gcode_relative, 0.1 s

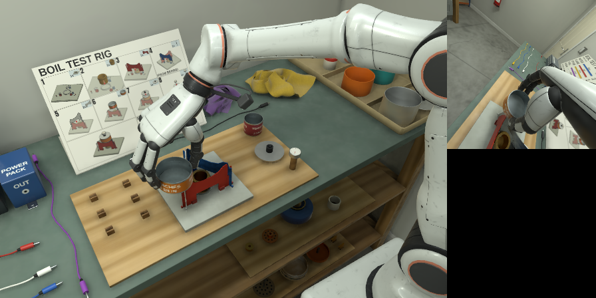R 504 319 1017, 2 2 -100, -6 100 2, 77, tips 22 16 177, 34 115 178, 9 114 178, -14 61 79, -31 59 72. Base. Camera -64 503 1629, 64 -35 -68, -49 -87 0

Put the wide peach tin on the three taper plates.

G91 G1 X8.6 Y-19.3 Z-1.3 A0.0 B0.0 C0.0 S61.3
